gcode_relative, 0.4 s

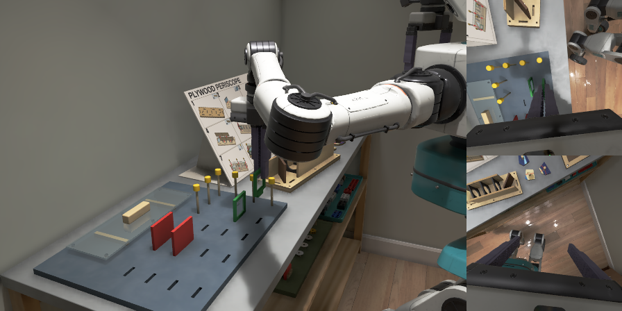R 336 -163 295, 0 0 -100, 0 -100 0, 128. L 274 438 131, 1 0 -100, -82 -57 0, 5. Base. Camera -464 907 483, 83 -45 -34, -48 -88 -2

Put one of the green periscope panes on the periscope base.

T2 G91 G1 X40.9 Y-58.1 Z25.2 A0.0 B0.2 C-3.6 S0.0
